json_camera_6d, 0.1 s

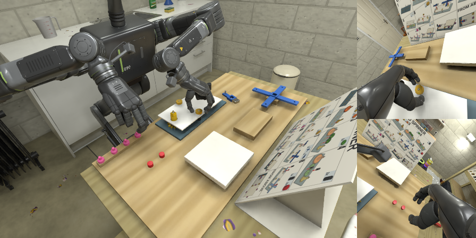R -121 13 553, 8 77 64, 71 40 -57, 37, tips 15 21 125, 23 73 126, 6 72 125, -10 40 66, -22 39 60. L 78 -37 738, 7 77 63, -100 5 5, 37, tips 15 -21 124, 24 -73 125, 6 -73 125, -10 -40 66, -21 -39 59. Base. Camera 519, -8 -77 -64
{"right": {"position": [-0.121, 0.013, 0.553], "rotation": [0.695, -0.499, 0.517, 0.715, 0.404, -0.571], "gripper": 0.037, "thumb": [0.015, 0.021, 0.125], "index": [0.023, 0.073, 0.126], "middle": [0.006, 0.072, 0.125], "ring": [-0.010, 0.040, 0.066], "little": [-0.022, 0.039, 0.060]}, "left": {"position": [0.078, -0.037, 0.738], "rotation": [-0.009, 0.635, -0.773, -0.997, 0.052, 0.055], "gripper": 0.037, "thumb": [0.015, -0.021, 0.124], "index": [0.024, -0.073, 0.125], "middle": [0.006, -0.073, 0.125], "ring": [-0.010, -0.040, 0.066], "little": [-0.021, -0.039, 0.059]}, "base": [0.000, 0.000, 0.000]}

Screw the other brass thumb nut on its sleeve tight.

{"right": {"position": [-0.121, 0.013, 0.553], "rotation": [0.695, -0.500, 0.517, 0.715, 0.404, -0.571], "gripper": 0.037, "thumb": [0.015, 0.021, 0.125], "index": [0.023, 0.073, 0.126], "middle": [0.006, 0.072, 0.125], "ring": [-0.010, 0.040, 0.066], "little": [-0.022, 0.039, 0.060]}, "left": {"position": [0.078, -0.037, 0.739], "rotation": [0.514, 0.520, -0.683, -0.855, 0.377, -0.357], "gripper": 0.037, "thumb": [0.015, -0.021, 0.124], "index": [0.024, -0.073, 0.125], "middle": [0.006, -0.072, 0.125], "ring": [-0.010, -0.041, 0.065], "little": [-0.021, -0.039, 0.060]}, "base": [0.000, 0.000, 0.000]}
